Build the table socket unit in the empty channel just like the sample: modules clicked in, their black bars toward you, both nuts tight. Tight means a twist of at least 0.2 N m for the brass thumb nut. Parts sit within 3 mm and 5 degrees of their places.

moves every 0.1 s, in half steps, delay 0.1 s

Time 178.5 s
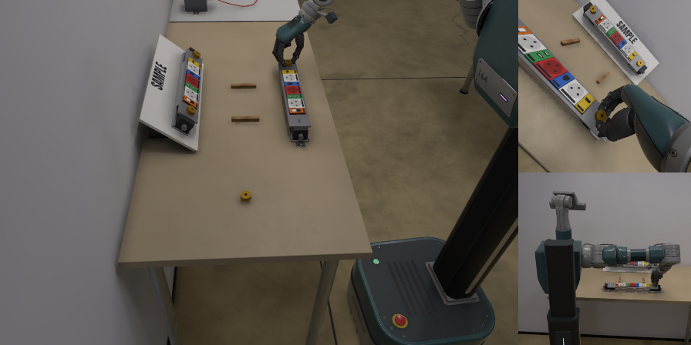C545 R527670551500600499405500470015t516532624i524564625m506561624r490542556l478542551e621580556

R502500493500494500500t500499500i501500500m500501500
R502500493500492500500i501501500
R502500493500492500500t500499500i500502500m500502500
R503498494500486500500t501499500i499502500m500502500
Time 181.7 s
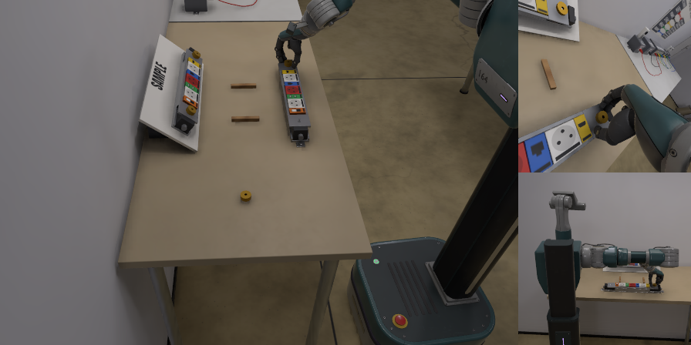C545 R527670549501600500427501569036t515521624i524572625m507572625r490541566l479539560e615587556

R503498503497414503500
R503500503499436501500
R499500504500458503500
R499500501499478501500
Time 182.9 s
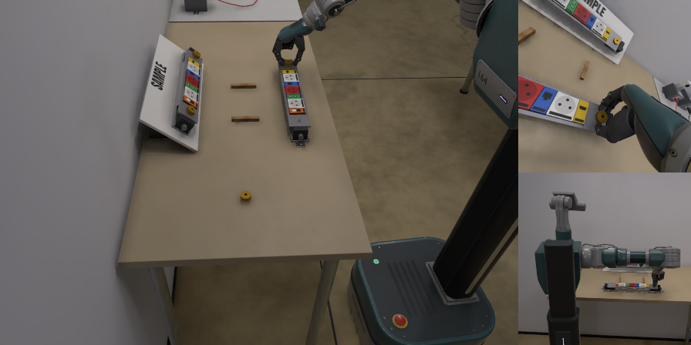C545 R527670550500600500402500519021t515528624i524564626m507565625r490541566l479539560e625583557

R503500497500564500500t501503499i499498499m500498499
R503500497500582500500t503515495i498492497m499493496r500500498l500501498
R500502497500594500500t505525489i497486494m499487493r500500497l501500497
R500500497501598499500t504527488i497485494m499486493r500500497l501500497
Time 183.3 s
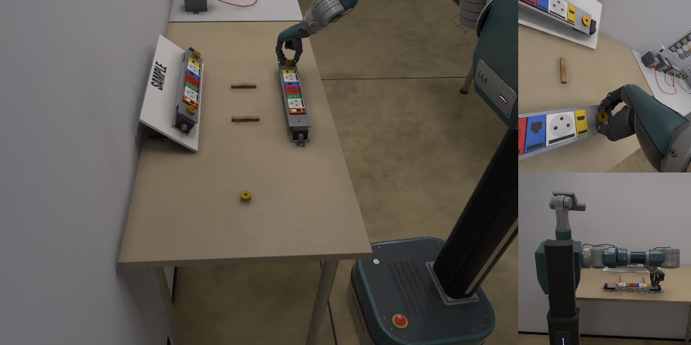C545 R527670550500600499424500564017t514531624i524563625m506564625r490541565l479539559e621585557

R501498499501598499500t504528489i497484495m499485494r500500497l501501497
R501498499501598499500i497484495r500500497l501500498
R501498499501600499500t505528489r500500497l500500498e415516481
R501498499501600499500r500500497l500500498
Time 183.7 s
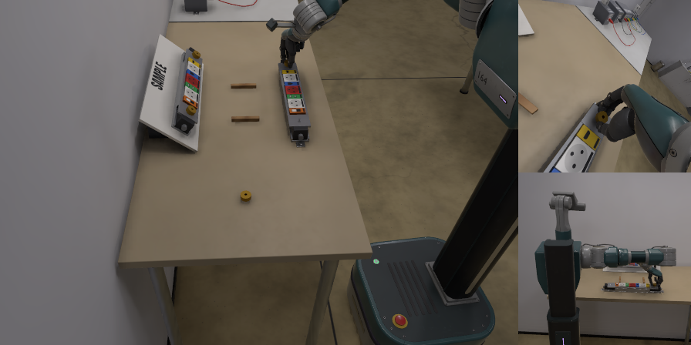C545 R527670550499600500486500599016t514531624i524561625m505562624r490540561l479540555e605590555

R501498499501598499500
R501500499499598499500t506529488i497485494r500501497l500501498
R501500499499600499500e436512470
R501500499499600499500
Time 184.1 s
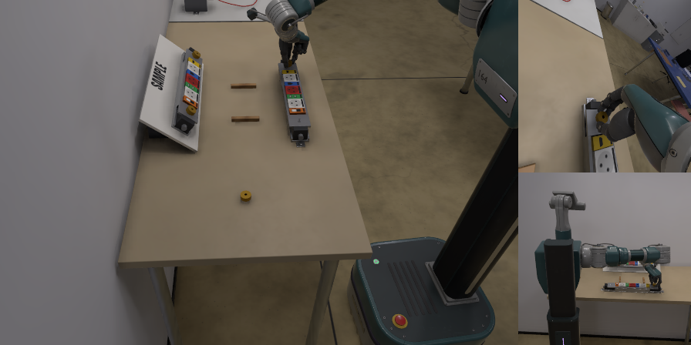C545 R527670550499600500556500583015t514531624i524561625m505562624r490541558l479540553e590593550

R501500499500598500500r499501499l500501499
R501500499500598500500
R501500499500598500500
R503500497499598501500r500501499
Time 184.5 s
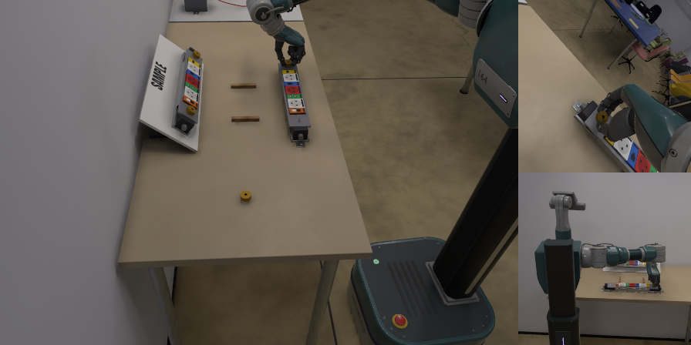C545 R527670550500600501597500525015t514531624i525561625m505562624r490542557l478541551e580596544

R503500497499598501500
R501500499497598500500
R501500499499598501500
R503500500499598501500
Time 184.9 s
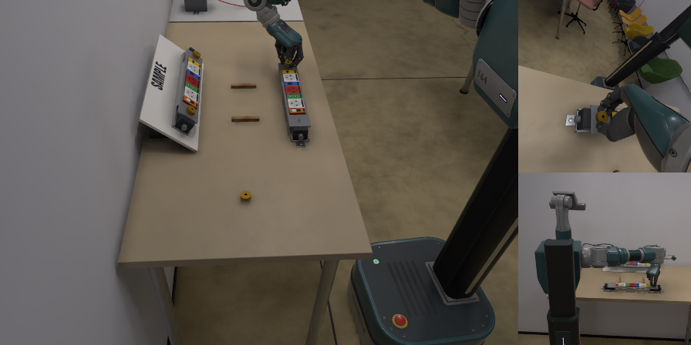C545 R527670550501600500589499454015t515532624i525561625m505561624r490543556l478541551e578598543

R503500500499598501500
R503502500501598501500
R504502499501598501500i496483493
R504500499500598503500
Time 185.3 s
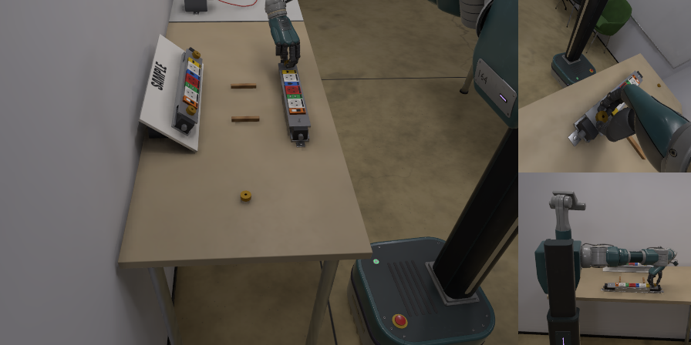C545 R527670550501600500535500406015t515532624i525561625m505561624r490543556l478541551e586598547

R503500500499598501500
R503500500500598500500
R504500499501598501500
R504500499501598501500
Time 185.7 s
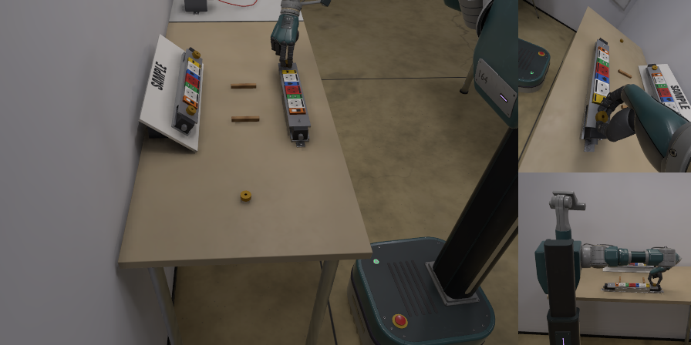C545 R527670550501600500464500407015t515531624i524562625m505561624r490543556l478541551e602592554

R503500497501596501500
R503500497501588501500e554466507
R504500499501576501500
R503500497500554503500
